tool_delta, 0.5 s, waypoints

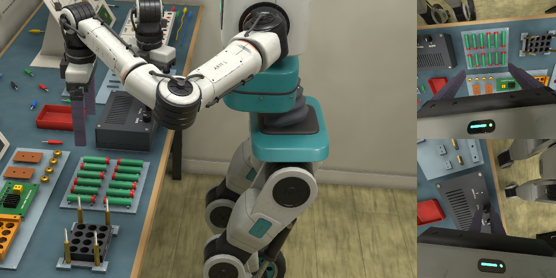R -122 892 1606, 0 100 0, 89 0 -46, 20. L -251 819 1364, 0 100 0, -1 0 -100, 128. Base. Camera 984, 2 53 85, 100 -4 0

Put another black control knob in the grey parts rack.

R555477471500500500480 L500500500 B500500500
